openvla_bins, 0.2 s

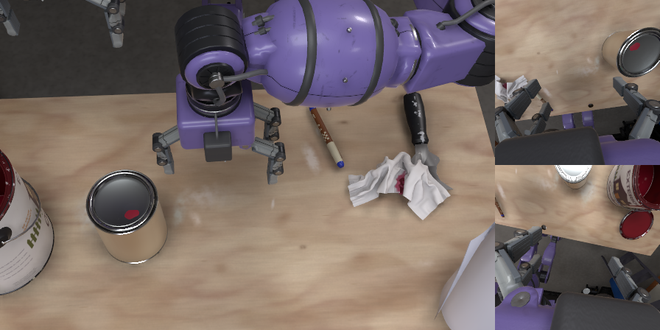R -243 -184 821, 1 49 87, -100 4 -2, 128. L -38 0 851, 0 49 87, -100 7 -4, 128. Camera 1776, 0 -49 -87

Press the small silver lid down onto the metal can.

128 128 128 128 128 128 255 153 118 123 128 129 129 255
